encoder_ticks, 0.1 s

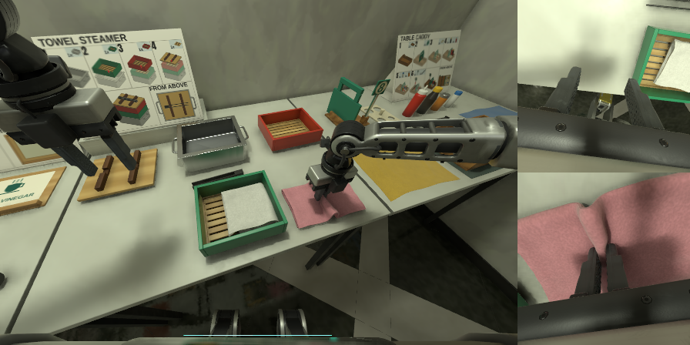R joints 87 46 -108 109 -98 72 -131, 406 -185 21, 0 0 -100, 27 -96 0, 9. L joints 105 69 -85 126 -74 103 -109, 330 265 232, 0 0 -100, 22 -98 0, 55. Torso joints 433. Base. Head 0 49. Camera 118 0 453, 66 0 -75, 0 -100 0
3043,2570,822,3286,929,2869,557,9,3248,2839,1086,3482,1211,3216,810,55,433,0,0,2048,2048,2603

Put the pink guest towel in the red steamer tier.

3064,2580,835,3300,950,2891,553,5,3248,2839,1086,3482,1211,3216,810,55,433,0,0,2048,2048,2603
